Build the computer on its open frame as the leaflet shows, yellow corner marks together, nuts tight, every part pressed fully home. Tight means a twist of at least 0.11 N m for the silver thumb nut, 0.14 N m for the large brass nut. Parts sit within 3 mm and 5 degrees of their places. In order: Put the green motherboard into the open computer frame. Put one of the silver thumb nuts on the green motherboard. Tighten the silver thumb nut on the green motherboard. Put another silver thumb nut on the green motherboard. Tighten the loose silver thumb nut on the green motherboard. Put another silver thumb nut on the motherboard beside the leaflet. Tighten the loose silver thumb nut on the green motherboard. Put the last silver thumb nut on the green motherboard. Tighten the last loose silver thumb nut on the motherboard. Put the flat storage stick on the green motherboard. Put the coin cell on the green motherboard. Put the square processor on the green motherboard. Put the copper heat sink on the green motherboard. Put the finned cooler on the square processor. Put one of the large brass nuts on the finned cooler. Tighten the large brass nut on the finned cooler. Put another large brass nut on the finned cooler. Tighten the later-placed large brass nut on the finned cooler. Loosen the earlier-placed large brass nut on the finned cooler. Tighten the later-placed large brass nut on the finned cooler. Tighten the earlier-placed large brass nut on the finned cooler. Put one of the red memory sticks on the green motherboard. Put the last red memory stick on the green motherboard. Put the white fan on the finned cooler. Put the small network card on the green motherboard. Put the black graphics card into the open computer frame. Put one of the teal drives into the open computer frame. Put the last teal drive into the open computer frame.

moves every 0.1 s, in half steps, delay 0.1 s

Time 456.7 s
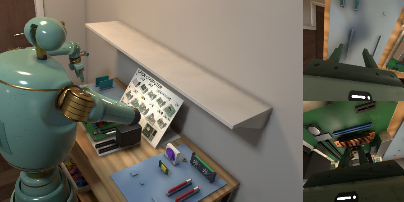C532 R457726556542587527443502582025e497679503 L412707625517598512560499420059e331664605

R513498501
R514498503
R512498504
R510500504
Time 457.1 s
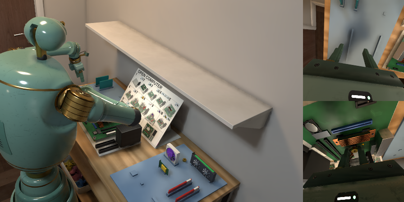C532 R458726557541587527443502582025e498679502 L412707625517598512560499420059e331664605

R505502507
R499502509
R497500510
R495498509
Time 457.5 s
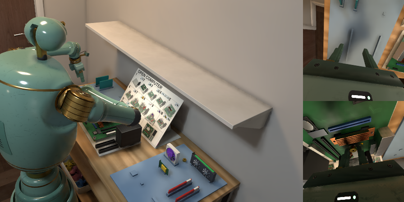C532 R459726559542587527443502582024e498679502 L413707625517598512560499420059e331664605

R493498503
R488498498
R485498495
R483498496
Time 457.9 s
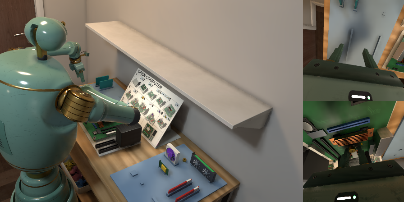C532 R458726558542587526444503583025e497679504 L413707625517598512560500420059e331664605

R488498496
R490498496
R494498491
R500498489
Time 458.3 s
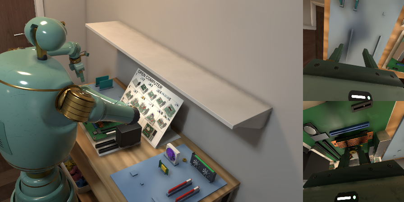C532 R456726557542587526444502583025e496679504 L413707625517598512560499420059e331664605

R504498490
R505498491
R507500495
R508500499
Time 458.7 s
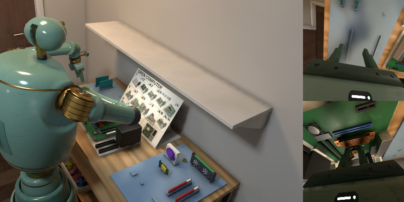C532 R457726556542587527443502582025e497679503 L412707625517598512560499420059e331664605

R512500502
R515500505
R515500505
R512500504
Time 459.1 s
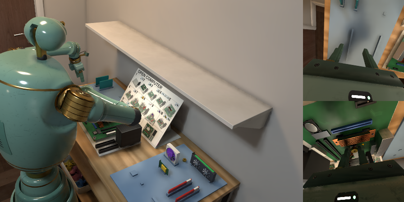C532 R458726557541587527443501582025e498679502 L412707625517598512560499420059e331664605

R504500505
R499498507
R496498510
R496498510
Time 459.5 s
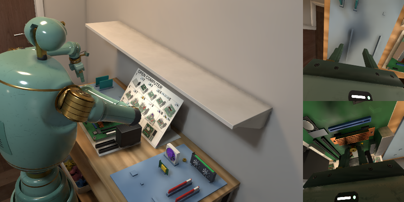C532 R459726558542587527443502582024e498679503 L413707625517598512560499420059e331664605

hold
R497498503502500499500
hold
hold
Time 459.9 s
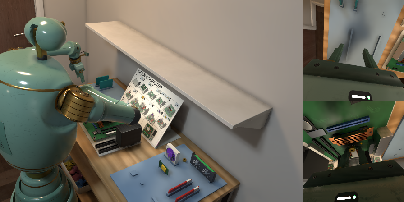C532 R459726559542587526444503583025e497679504 L413707625517598512560500420059e331664605

R492498501
R488498498
R485498495
R485498495e494508500
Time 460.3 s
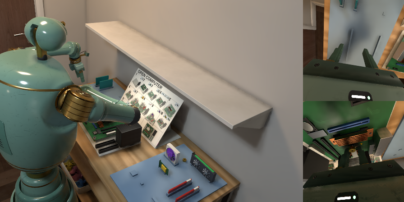C532 R458726558543587526444503583025e497678504 L413707625517598512560500420059e331664605

R487498494
R489498494
R495498493
R503500492
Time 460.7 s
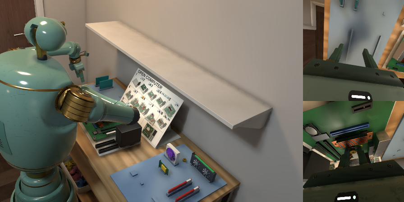C532 R456726557542587527444502583024e496679504 L412707625517598512560499420059e331664605

R506500489
R504500490
R505500496
R509500501
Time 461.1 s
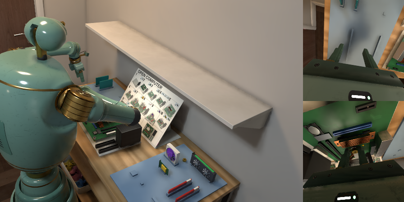C532 R457726556542587527443502582025e497679503 L412707625517598512560499420059e331664605

R514500503
R516500502
R514502503
R512502504
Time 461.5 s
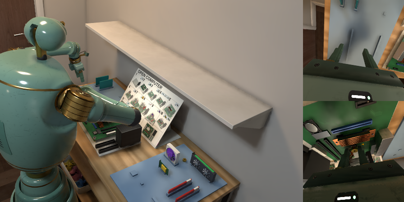C532 R458726557541587528443501582026e498679502 L412707625517598512560499420059e331664605

R507502506
R501500508
R495500509
R492500507
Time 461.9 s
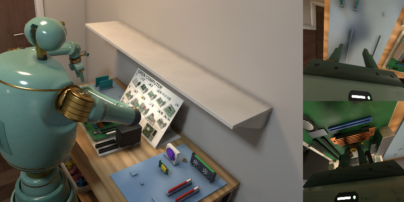C532 R459726558542587527443502582024e498679502 L413707625517598512560499420059e331664605

R493500503
R489498500
R486498497
R483498496
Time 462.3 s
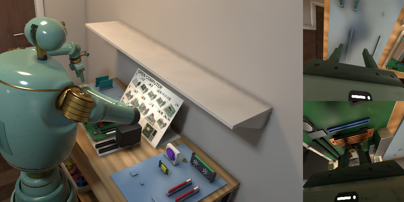C532 R458726559543586526444503583025e497679504 L413707625517598512560500420059e331664605

R485498495
R489498494
R493498492
R498498490
